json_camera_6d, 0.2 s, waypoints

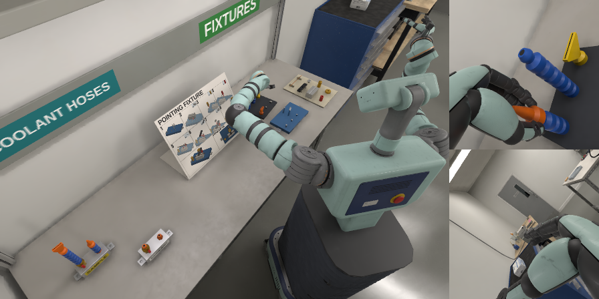R 728 -498 1002, -27 -85 46, 95 -17 24, 81, tips 13 -10 103, 18 89 104, 3 90 105. L 126 -272 1380, -3 63 78, 38 72 -57, 14, tips 12 -22 105, 20 -50 105, 5 -47 106. Base. Camera 982, 0 -63 -78
{"right": {"position": [0.728, -0.498, 1.002], "rotation": [0.128, -0.505, -0.854, 0.955, -0.170, 0.243], "gripper": 0.081, "thumb": [0.013, -0.010, 0.103], "index": [0.018, 0.089, 0.104], "middle": [0.003, 0.090, 0.105]}, "left": {"position": [0.126, -0.272, 1.380], "rotation": [0.923, -0.279, 0.266, 0.385, 0.725, -0.572], "gripper": 0.014, "thumb": [0.012, -0.022, 0.105], "index": [0.020, -0.050, 0.105], "middle": [0.005, -0.047, 0.106]}, "base": [0.000, 0.000, 0.000]}

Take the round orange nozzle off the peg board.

{"right": {"position": [0.728, -0.497, 1.001], "rotation": [0.127, -0.505, -0.853, 0.955, -0.170, 0.243], "gripper": 0.081, "thumb": [0.013, -0.010, 0.103], "index": [0.018, 0.089, 0.104], "middle": [0.003, 0.090, 0.105]}, "left": {"position": [0.127, -0.268, 1.384], "rotation": [0.923, -0.279, 0.266, 0.384, 0.725, -0.571], "gripper": 0.000, "thumb": [0.014, -0.036, 0.101], "index": [0.019, -0.044, 0.103], "middle": [0.005, -0.040, 0.102]}, "base": [0.000, 0.000, 0.000]}
